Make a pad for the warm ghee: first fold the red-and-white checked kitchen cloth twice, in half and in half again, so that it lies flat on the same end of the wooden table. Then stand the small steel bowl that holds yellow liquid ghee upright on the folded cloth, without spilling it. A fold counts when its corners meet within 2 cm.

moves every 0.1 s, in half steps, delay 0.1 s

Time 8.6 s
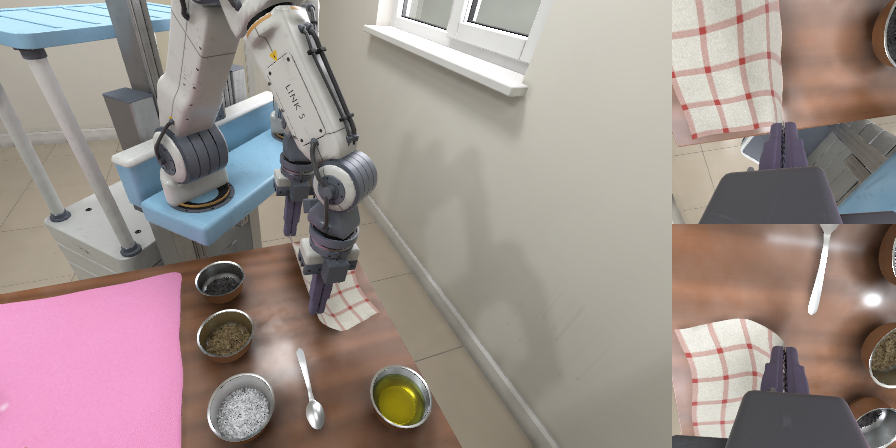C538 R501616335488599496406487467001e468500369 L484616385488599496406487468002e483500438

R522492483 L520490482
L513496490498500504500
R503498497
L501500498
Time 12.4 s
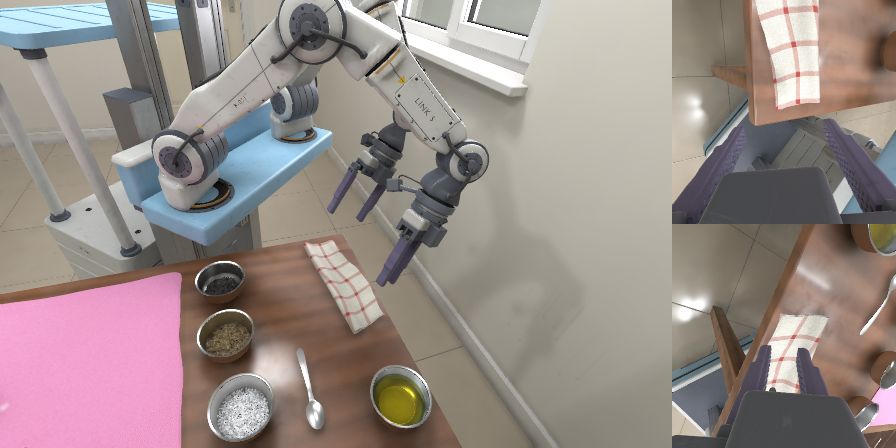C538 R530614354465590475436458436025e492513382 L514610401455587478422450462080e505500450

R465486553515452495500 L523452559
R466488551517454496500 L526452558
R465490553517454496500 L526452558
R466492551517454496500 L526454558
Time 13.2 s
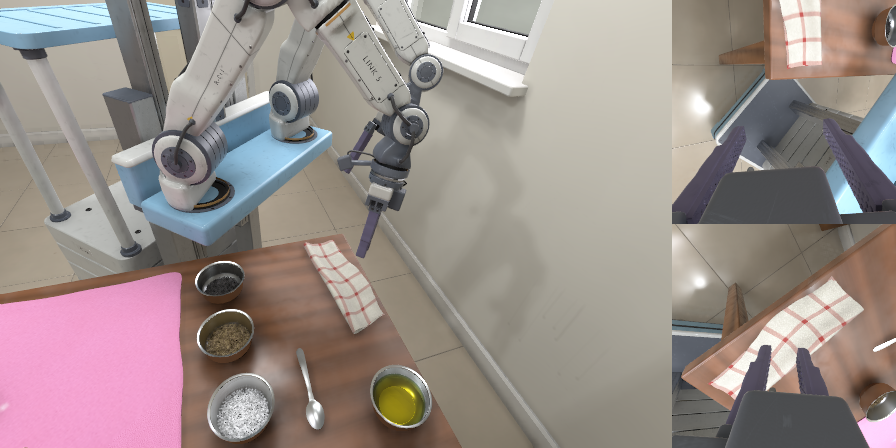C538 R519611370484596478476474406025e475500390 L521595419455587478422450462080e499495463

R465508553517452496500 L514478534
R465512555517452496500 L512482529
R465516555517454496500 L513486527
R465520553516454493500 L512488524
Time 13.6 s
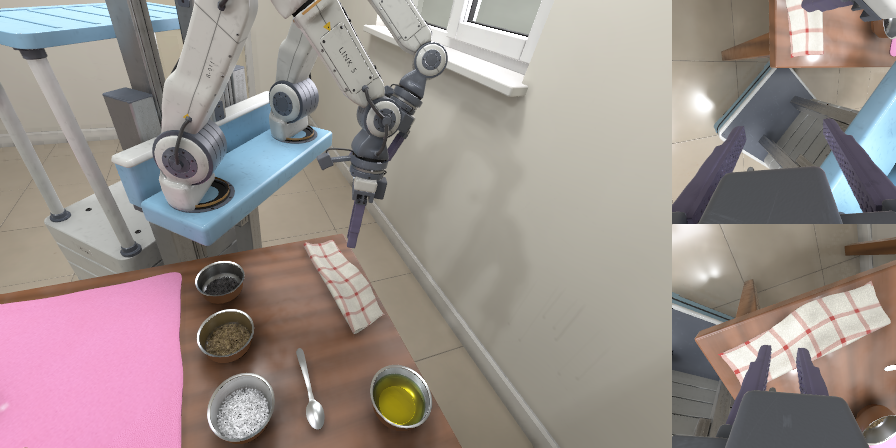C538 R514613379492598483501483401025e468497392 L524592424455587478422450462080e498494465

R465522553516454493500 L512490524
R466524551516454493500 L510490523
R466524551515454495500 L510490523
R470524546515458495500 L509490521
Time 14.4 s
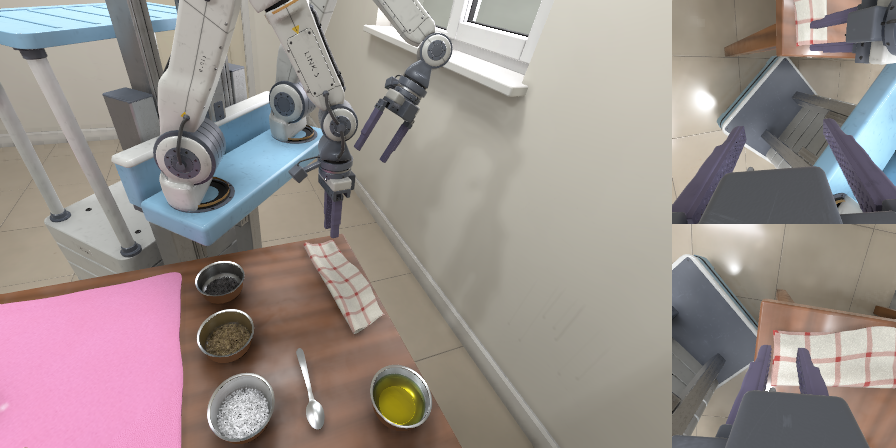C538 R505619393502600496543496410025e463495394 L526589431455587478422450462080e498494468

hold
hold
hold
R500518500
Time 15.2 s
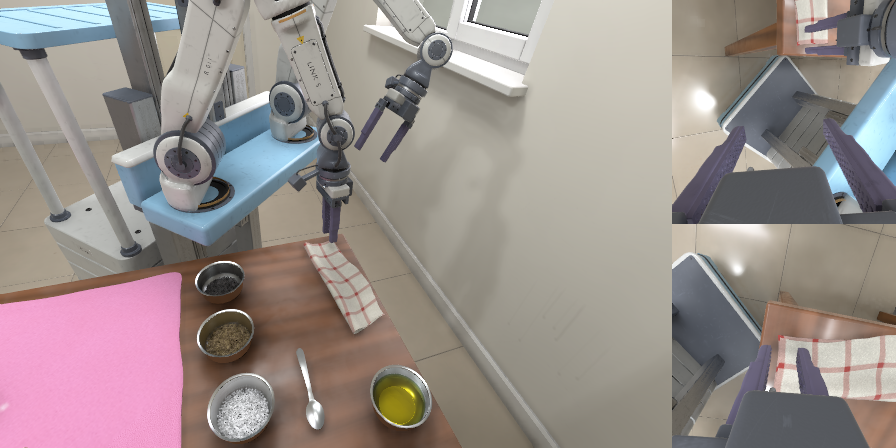C538 R505625394501600497543497410025e468497394 L527589431455587478422450462080e498494468

R500528500
R502518496
R502510494500500500494
R503506493
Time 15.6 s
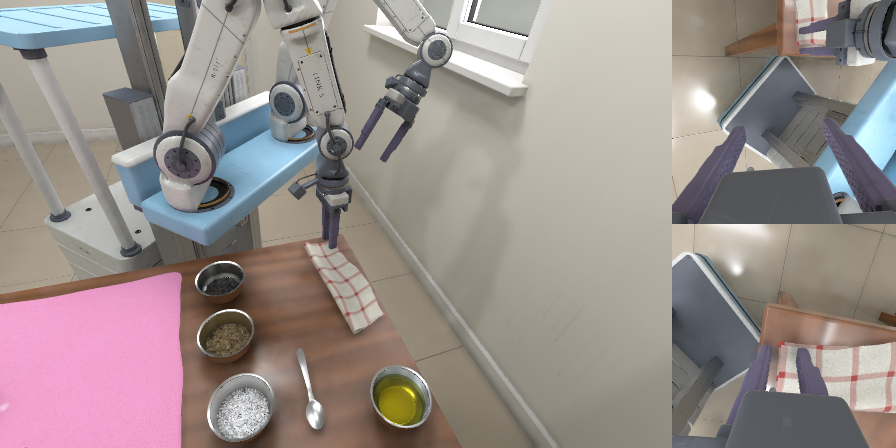C538 R505628393502600497543496410021e472498394 L526589431455587478422450462080e498494468

R504506491500500500491 L502500501
R504506491
R504506491500500500494
R504506491
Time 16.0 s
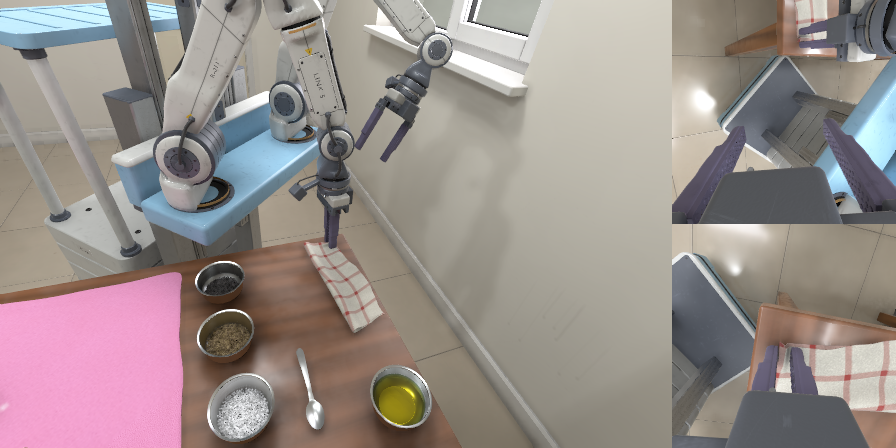C538 R506628392502600497543496410004e472498393 L527589431455587478422450462080e498494468

R504506491501500503495
hold
R502504494
R502494496502500501500
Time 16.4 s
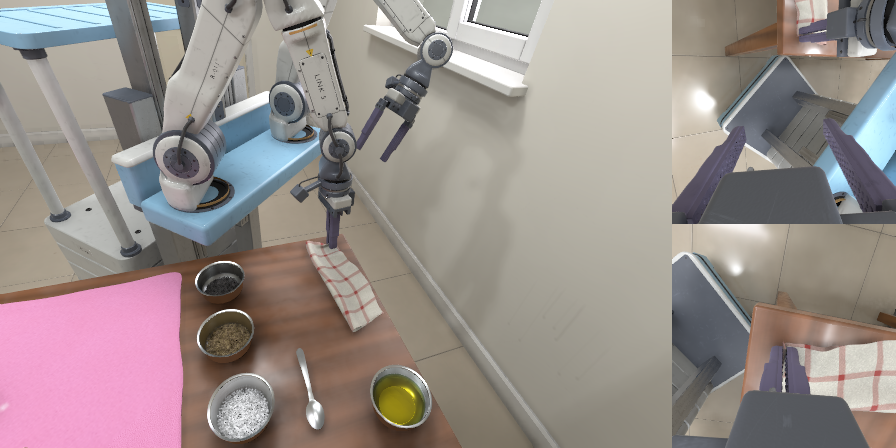C538 R506628391501600497543497410003e472499393 L527589431455587478422450462080e498494468

R502478494506500502500
R505456489509500504500
R507436483513500505500
R512428475515500506500
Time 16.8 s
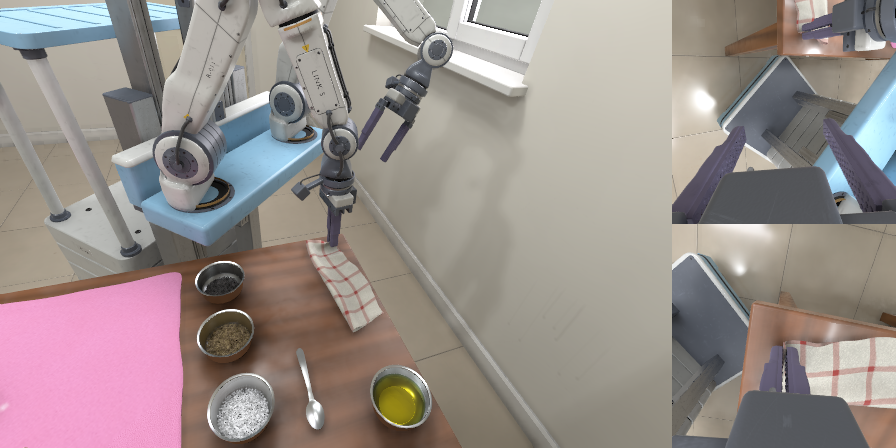C538 R507623389500600501543501410003e468497391 L527589431455587478422450462080e498494468

R514430471514500508500
R514442471512500507500
R510456476510500506500
R506474485
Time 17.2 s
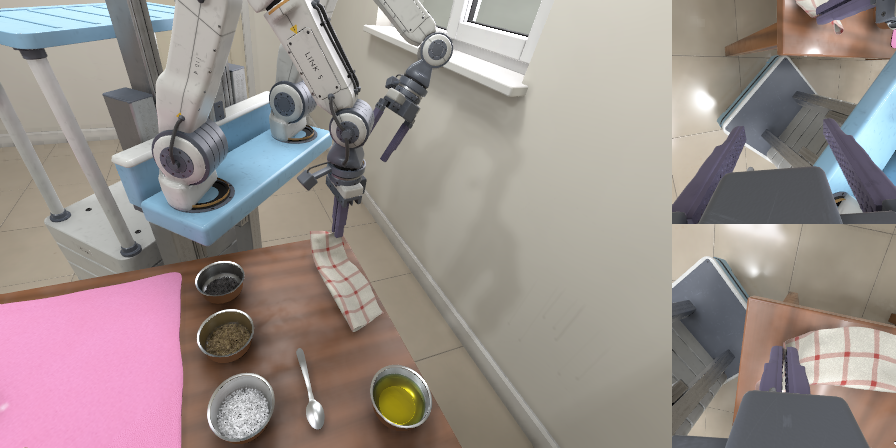C538 R509614385497600507543508410003e463495389 L527589431455587478422450462080e498494468

hold
hold
hold
hold
R505490487504500502500
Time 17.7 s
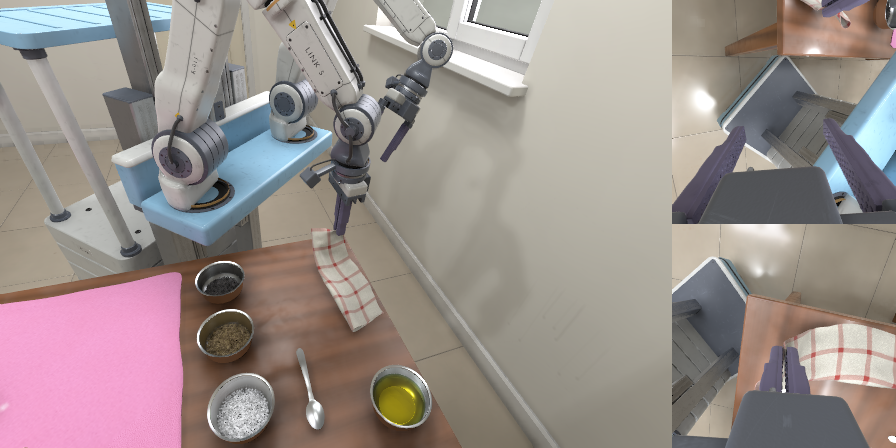C538 R509611384495599510543511410003e463495388 L527589431455587478422450462080e498494468

R514480471507500503500
R524468447513500505500
R533462429516500509500
R539468414520500510500
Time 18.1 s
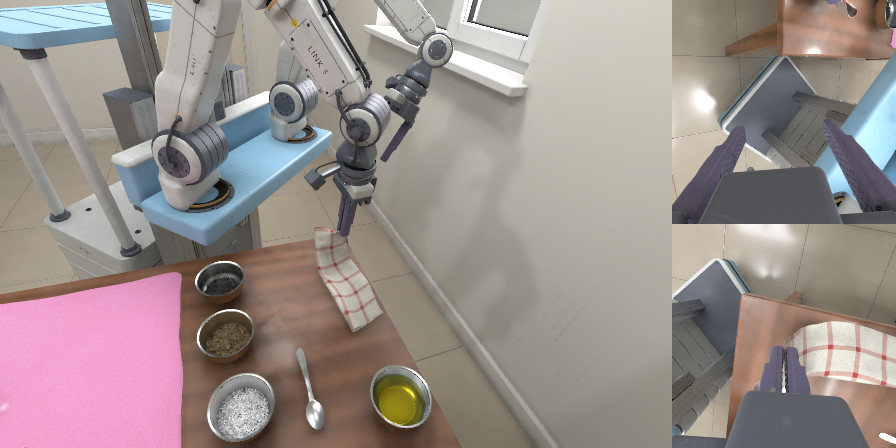C538 R512607378493599515543517411003e464496384 L527589431455587478422450462080e498494468

R545478406520500510500
R545496400521500511500
R545514400522500509500
R542534407522500509500
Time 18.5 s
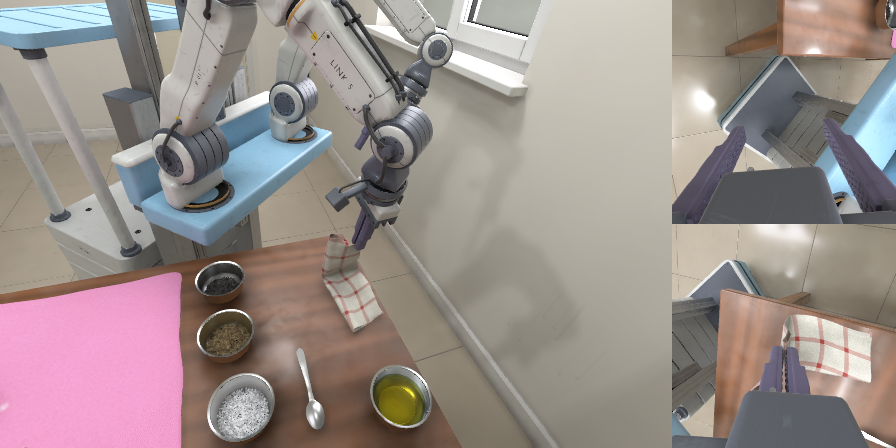C538 R519605363487596526541529414003e474502373 L527589431455587478422450462080e498494468

R538552416522500509500
R529560434520500510500
R523564449516500509500
R517564464515500506500
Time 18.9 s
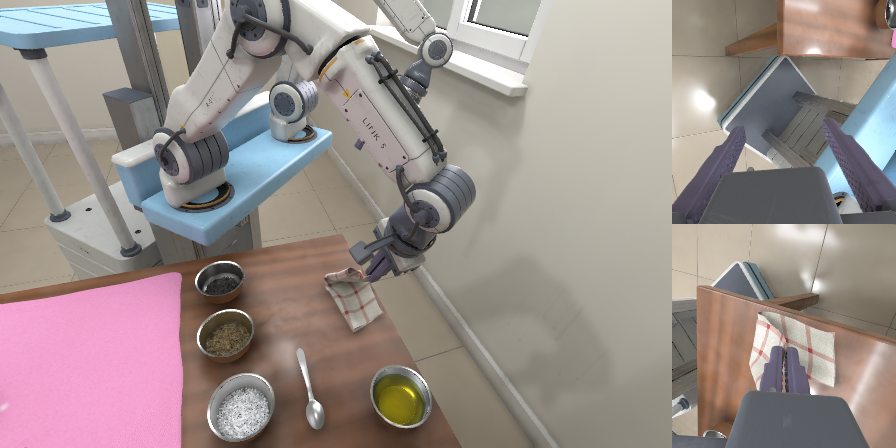C538 R525614351482591537540541418003e485515361 L527589431455587478422450462080e498494468

R513564473515500506500
R508558480513500505500
R507550483511502505500
R504534491
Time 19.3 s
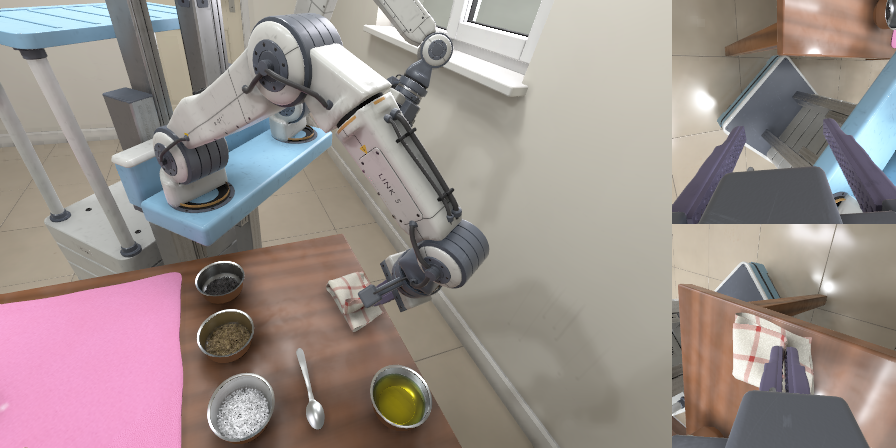C538 R527623347479587544538549421002e491525354 L527589431455587478422450462080e498494468

hold
hold
hold
hold
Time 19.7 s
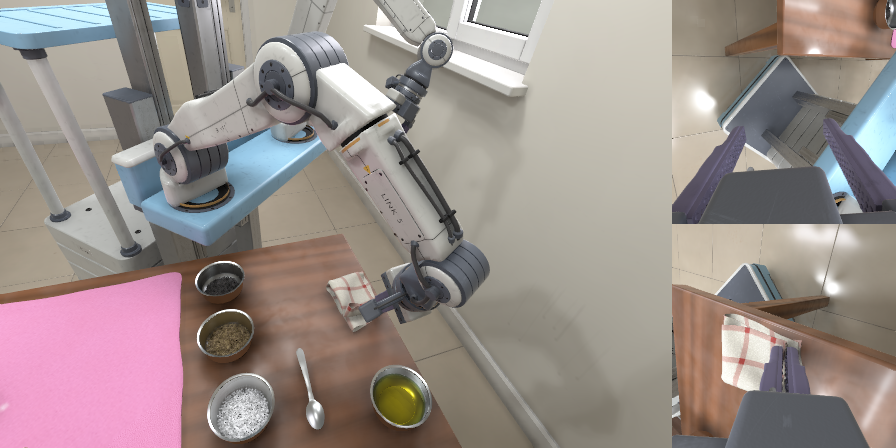C538 R527625347479587545537550422002e492527353 L527589431455587478422450462080e498494468

hold
R501498498500500500511
R501496498
R503492497
R505486493498500499500
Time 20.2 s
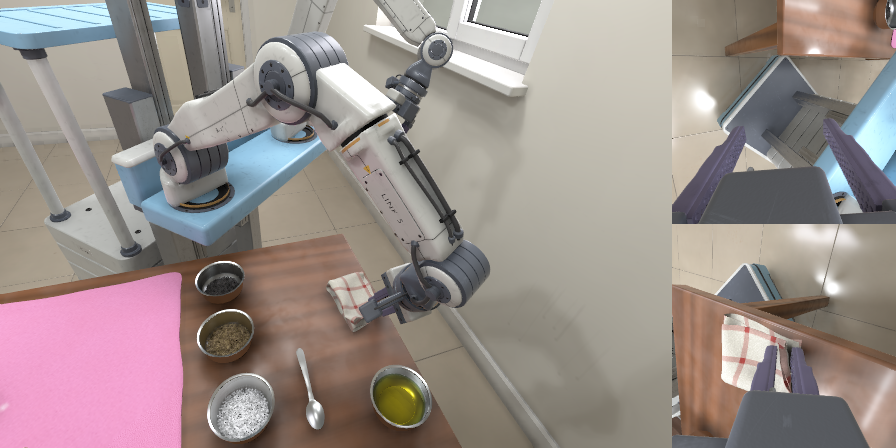C538 R527625346479587545537550422013e492527353 L527589431455587478422450462080e498494468

R509470484494500498500
R511454474489500495510
R511446463481502492500
R508448454474504489500
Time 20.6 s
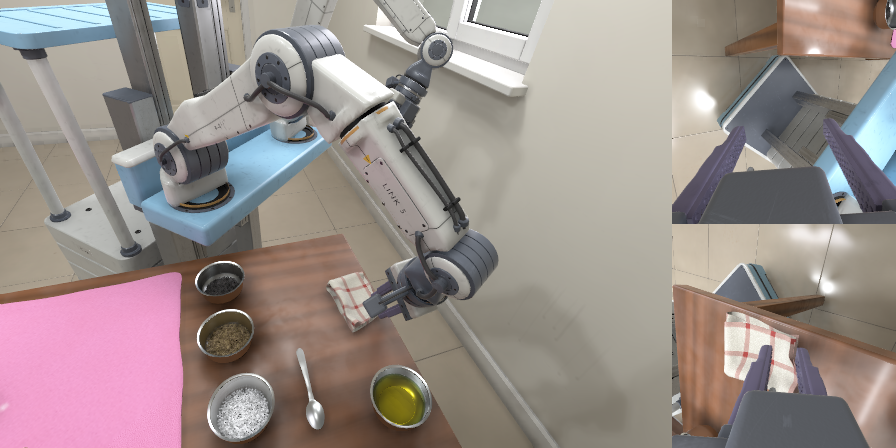C538 R529619343481589541538545419023e490524354 L527589431455587478422450462080e498494468

R504460448466506488500
R500472442458506485500
R496480440456506482500
R495484438452506480500
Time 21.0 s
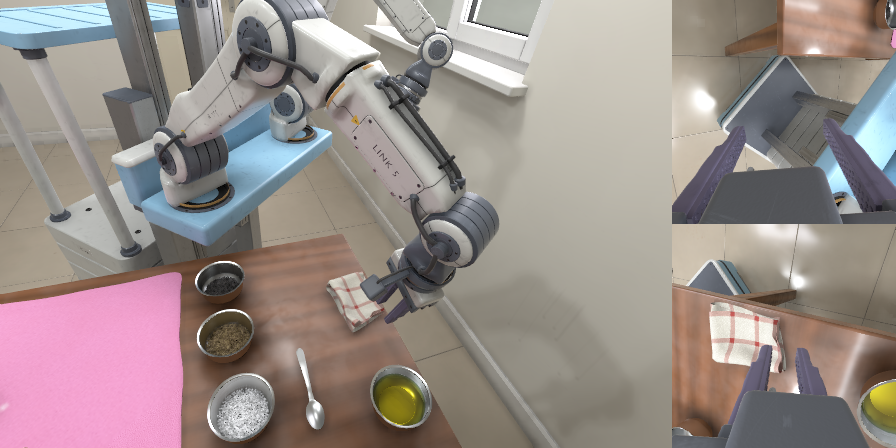C538 R529614334489597523538525411023e485516358 L527589431455587478422450462080e498494468

R493486437452506480500
R493486437452506480500
R493488437452506480500
R493488437452508480500
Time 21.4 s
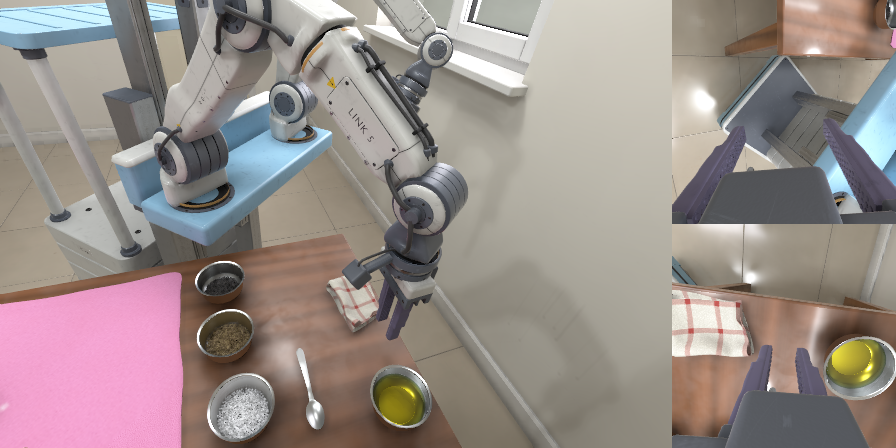C538 R528612325499600500536501407023e479510361 L527589431455587478422450462080e498494468

R494488441456506482500
R494490450461506484500
R497492466472504489500
hold
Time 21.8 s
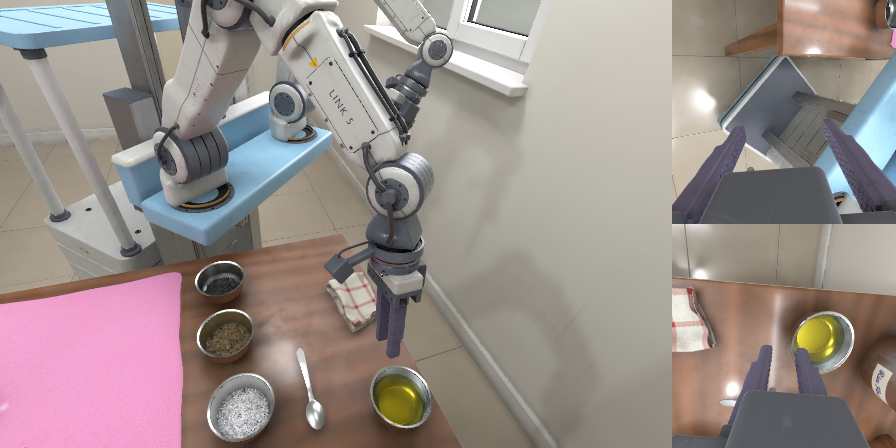C538 R527610316509596475531474409023e474504366 L527589431455587478422450462080e498494468

R500498494
hold
hold
hold
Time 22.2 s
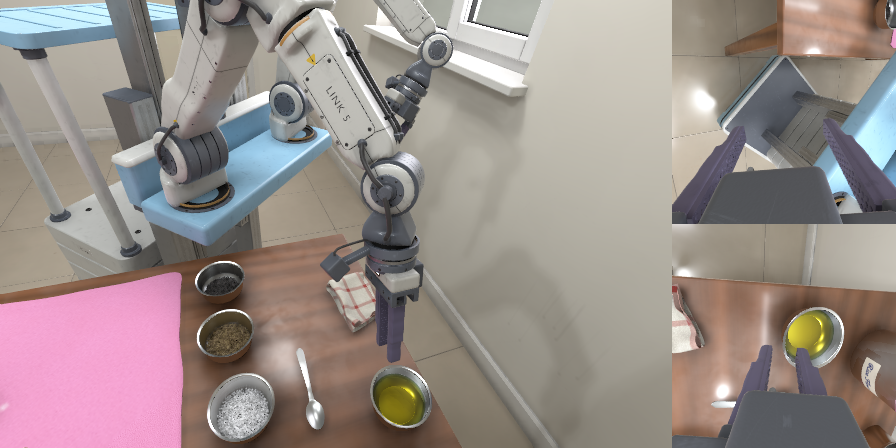C538 R527610315510596472531471409023e474504366 L527589431455587478422450462080e498494468

R502514496
R504530491
R505546487
R504550484
R504546484
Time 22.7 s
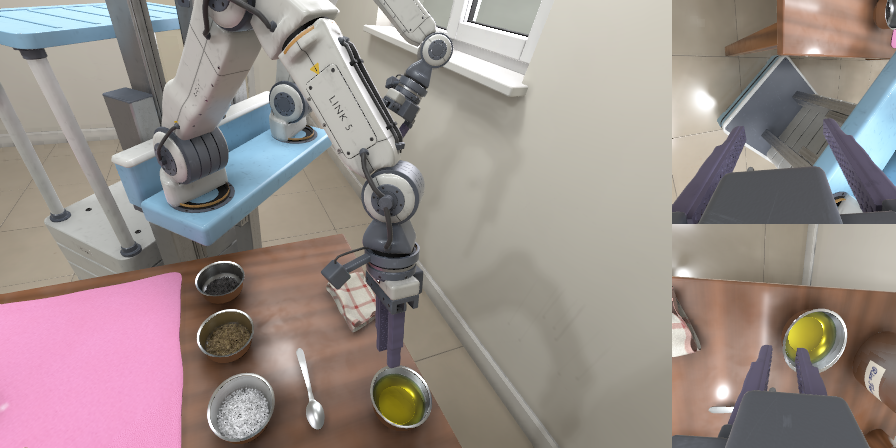C538 R528615314510596472531471409023e477507364 L527589431455587478422450462080e498494468

R505538489
R503526493
hold
hold
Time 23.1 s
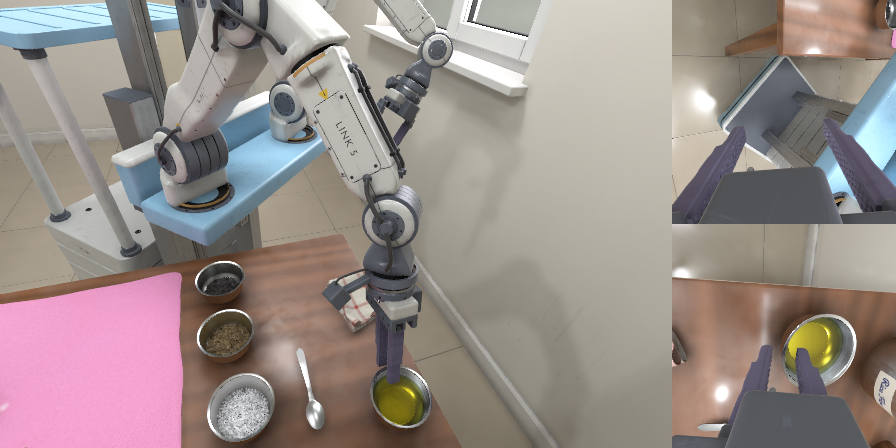C538 R528621312510596472531471409023e479510361 L527589431455587478422450462080e498494468

hold
hold
R500500500500500500476
hold
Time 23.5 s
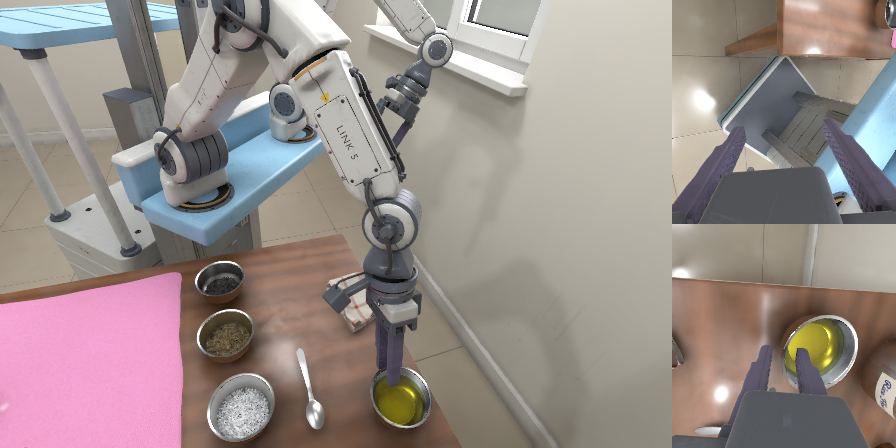C538 R528621312510596472531471409006e479510361 L527589431455587478422450462080e498494468

hold
hold
hold
hold
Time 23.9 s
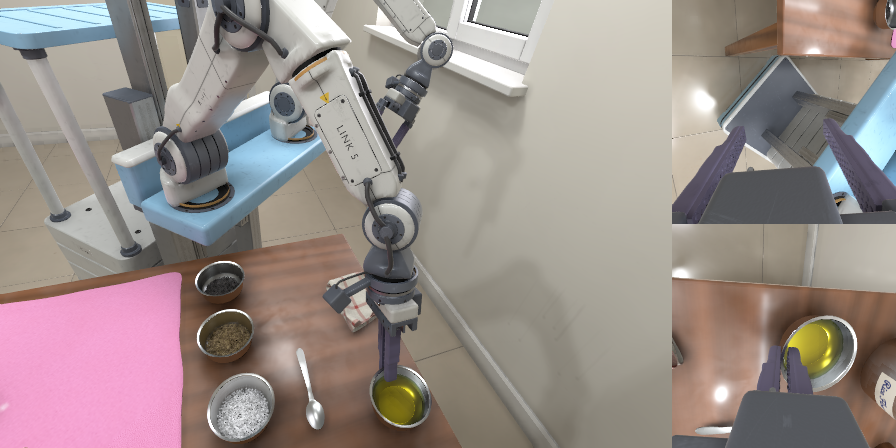C538 R528621312510596472531471409006e479510361 L527589431455587478422450462080e498494468

R499492502
R499480502
R500462500
R501448498
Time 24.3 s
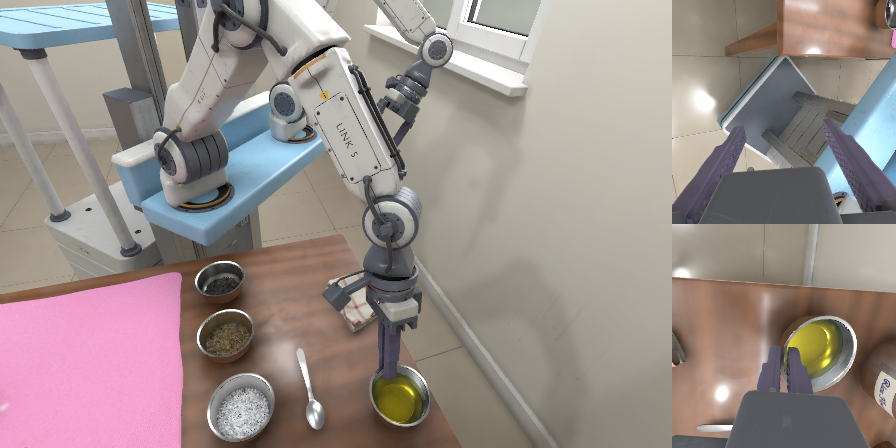C538 R528619312510596473531471409006e478509362 L527589431455587478422450462080e498494468

R500442500
R500448500
R500460500
hold
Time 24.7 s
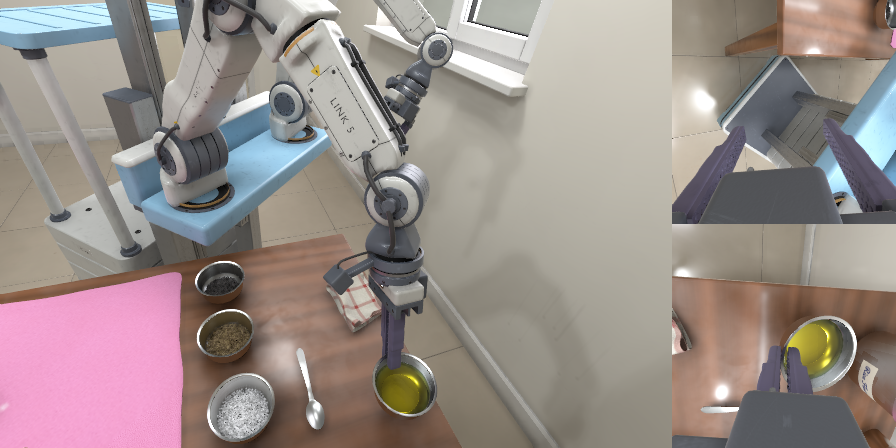C538 R528611312510596473531471409006e475506364 L527589431455587478422450462080e498494468

hold
hold
hold
R497498512
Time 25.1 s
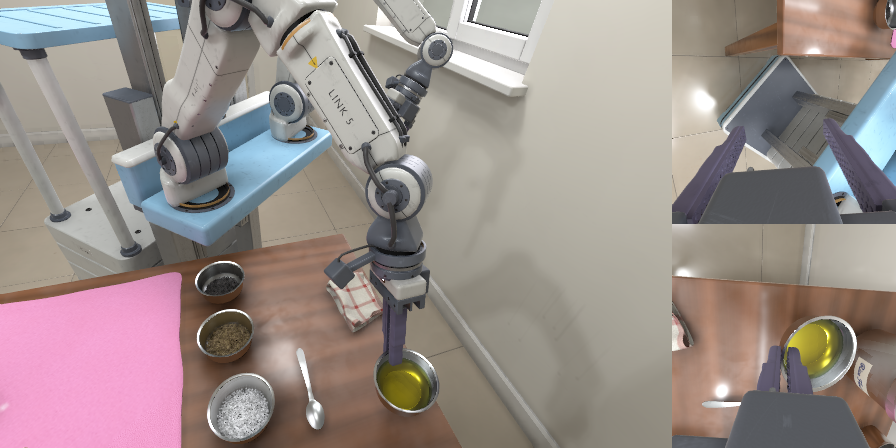C538 R528609312510596473531471409006e474505365 L527589431455587478422450462080e498494468

R493498527
R486498550
R482498566
R478498582
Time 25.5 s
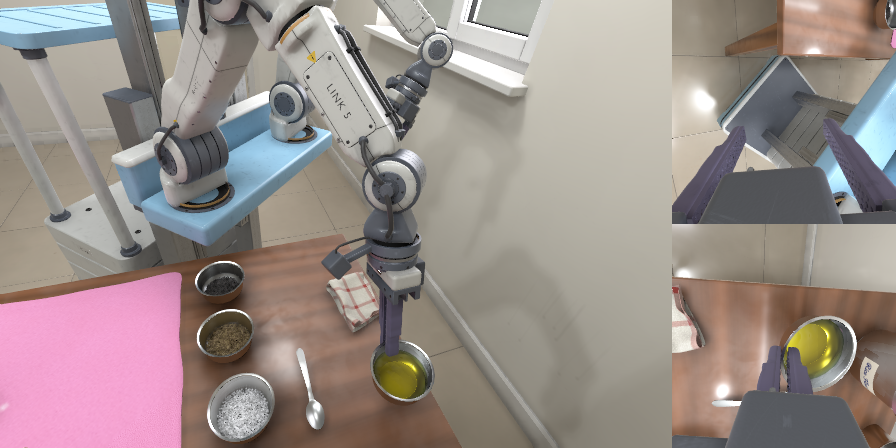C538 R526609318510596472531471409006e473503368 L527589431455587478422450462080e498494468

R476498592
R473498597
R473498599
R470498600
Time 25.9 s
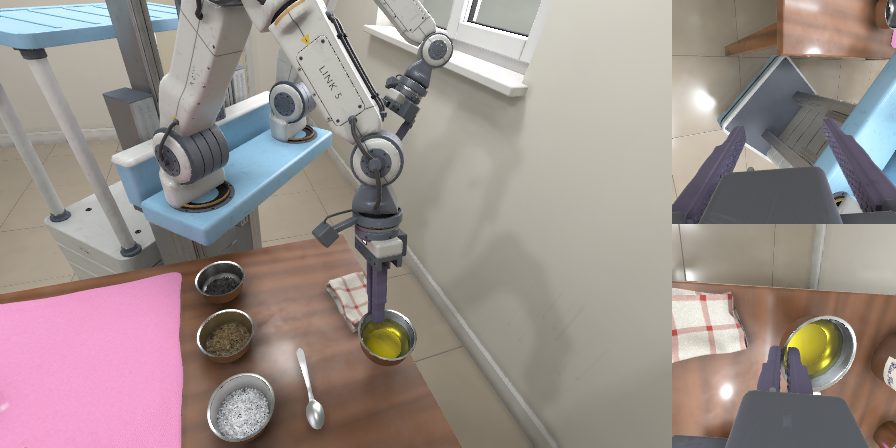C538 R523609333510596472531470410006e468499376 L527589431455587478422450462080e498494468

R470498600
R472498601
R473500597
R475508587
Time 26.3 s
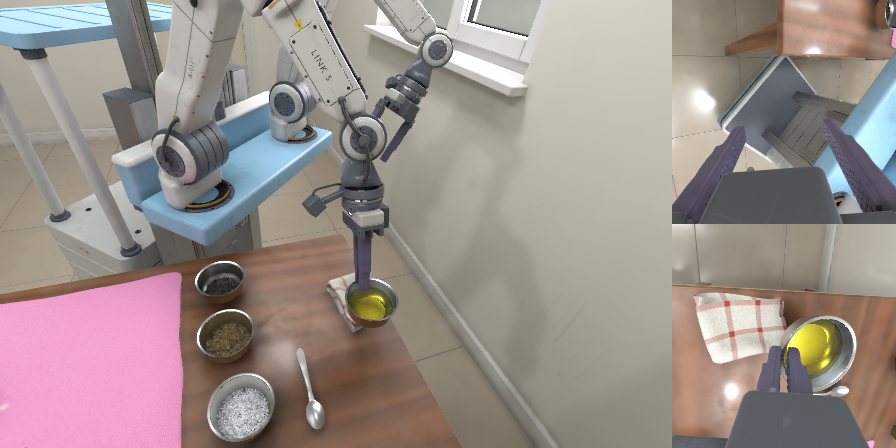C538 R519609346510596472531470409006e465496382 L527589431455587478422450462080e498494468

R479518573
R486534550
R492544529
R497544514
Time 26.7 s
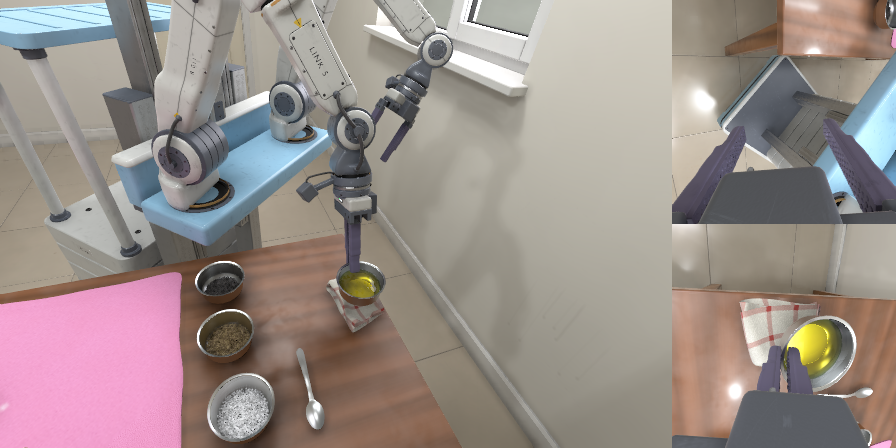C538 R515613358510596472530471409006e464495386 L527589431455587478422450462080e498494468

R498540506
R499530502
R500526500
R500516500
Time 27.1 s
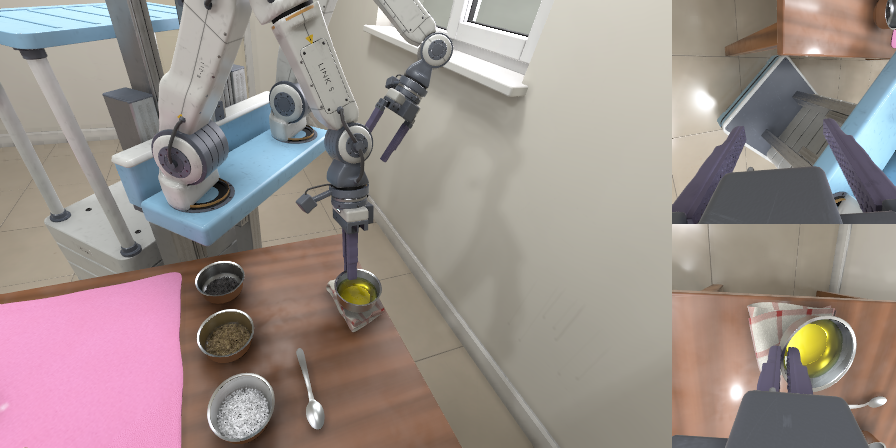C538 R515619358510596473530471409006e469497385 L527589431455587478422450462080e498494468

hold
hold
R500500500
hold
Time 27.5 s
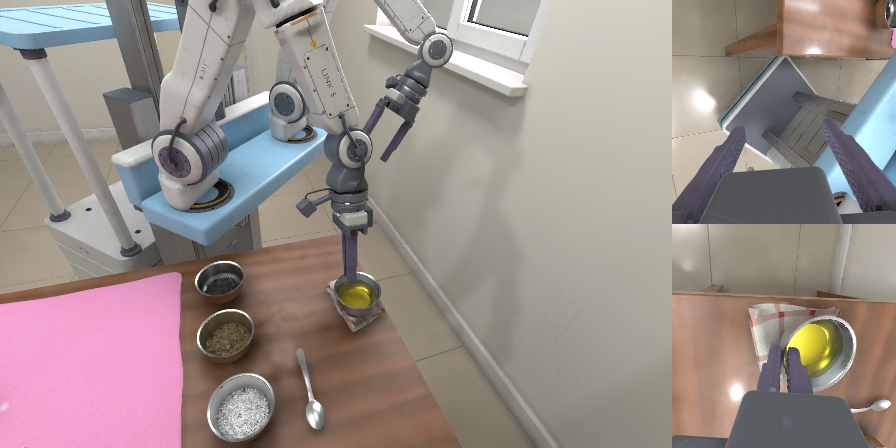C538 R515620358510596473531471409006e470498385 L527589431455587478422450462080e498494468

hold
hold
R500500500500498500514
hold
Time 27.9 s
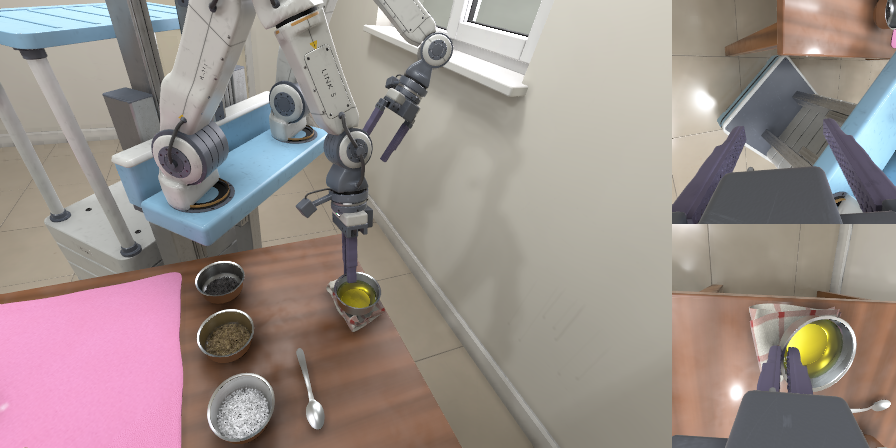C538 R515620358510596472531471409019e470498385 L527589431455587478422450462080e498494468

hold
hold
hold
hold
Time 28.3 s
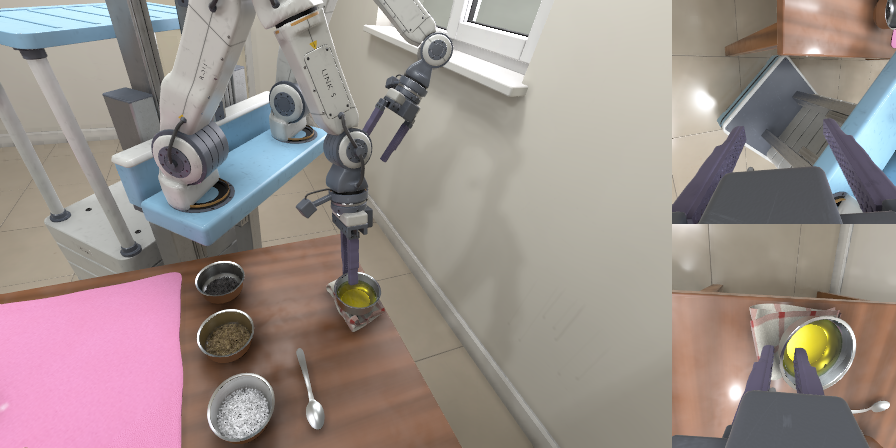C538 R515620358510596473531471410020e470498385 L527589431455587478422450462080e498494468

R500498500
R499494502
R498488504
R497472507
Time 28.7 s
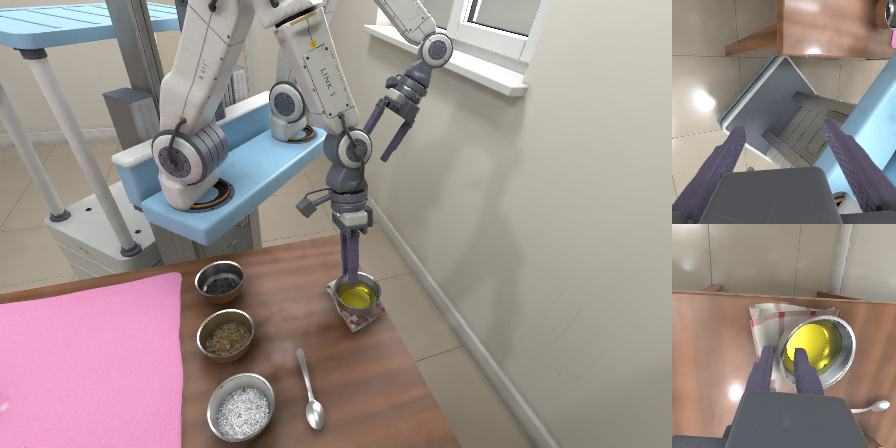C538 R515619359510596473531471410020e469497385 L527589431455587478422450462080e498494468

R495454513
R490438515
R483428515500500500540
R464424503500502500540
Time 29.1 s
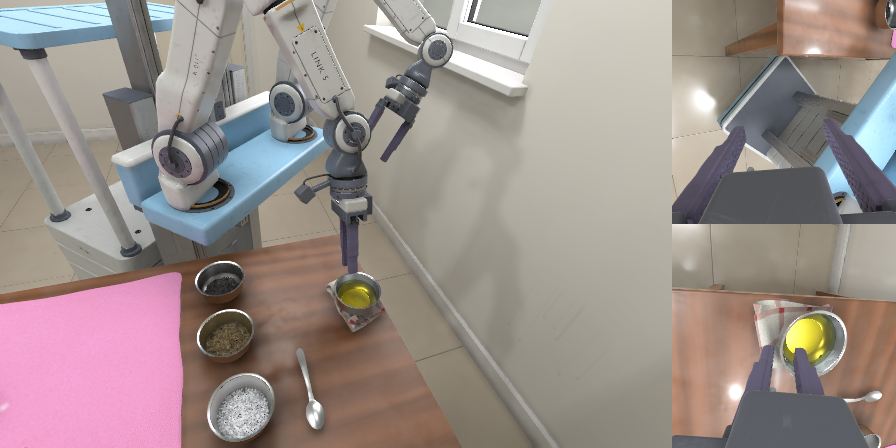C538 R514613360510596472531471410020e464495387 L527589431455587478422450462080e498494468

R443420492500502500540
R422424479499500502521
R412432473
R420448474
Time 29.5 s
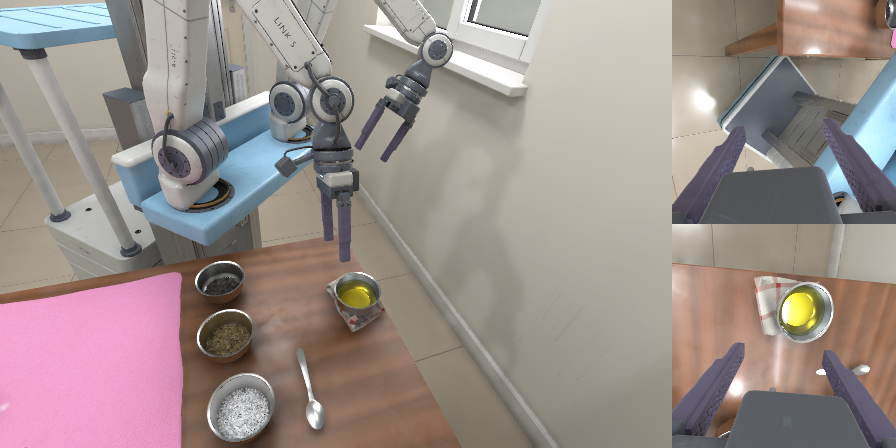C538 R504599358510596472531470410080e443491391 L527589431455587478422450462080e498494468

R435462480
R460476488
hold
hold
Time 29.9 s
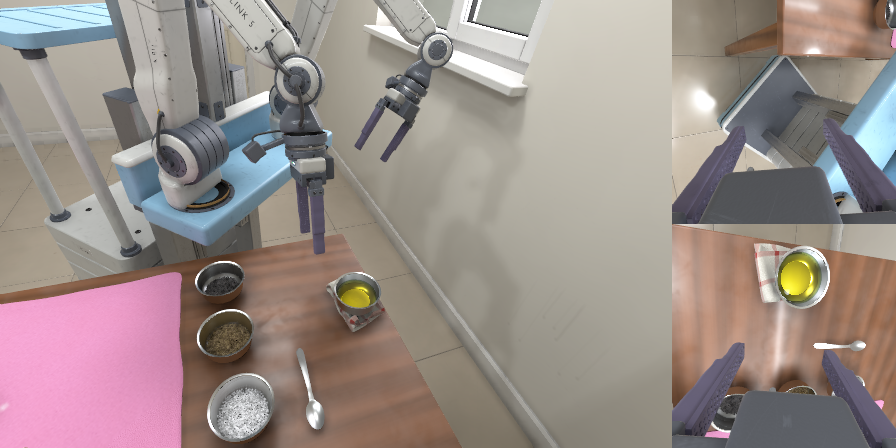C538 R495594356510596472531470410080e433491394 L527589431455587478422450462080e498494468

hold
hold
hold
hold
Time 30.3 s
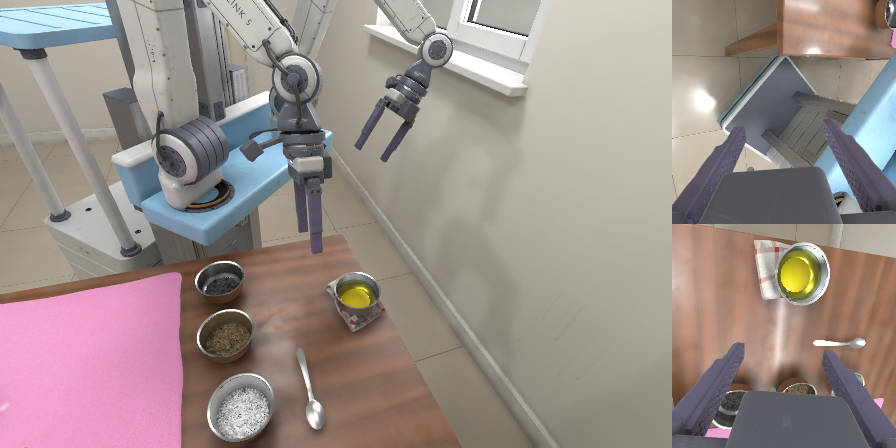C538 R495594356509596472531470410080e433491394 L527589431455587478422450462080e498494468

hold
R498500499
hold
hold
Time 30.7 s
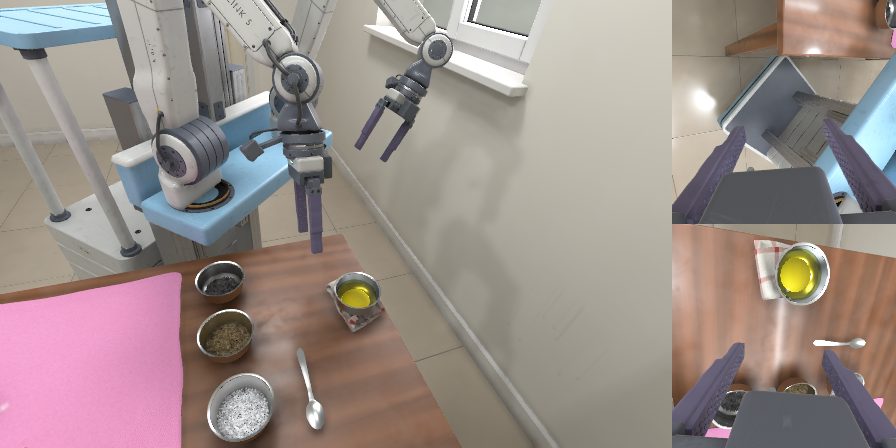C538 R495594355509596472531470410080e433491394 L527589431455587478422450462080e498494468

hold
hold
hold
hold
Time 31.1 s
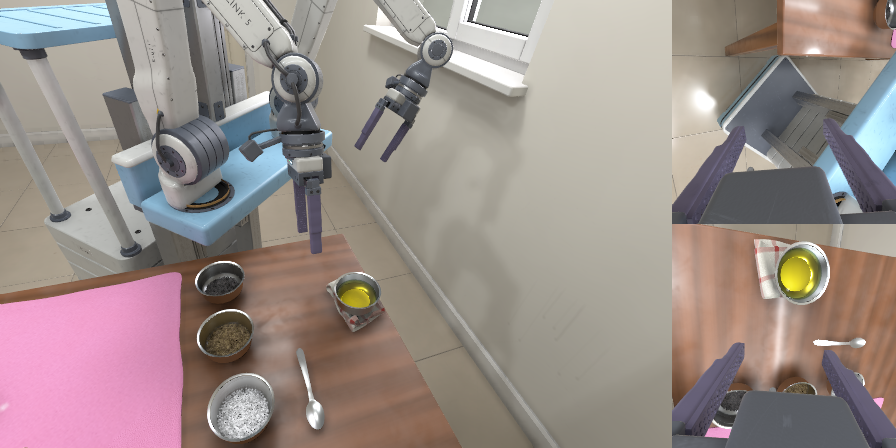C538 R495594355509596472531470410080e433491394 L527589431455587478422450462080e498494468

hold
hold
hold
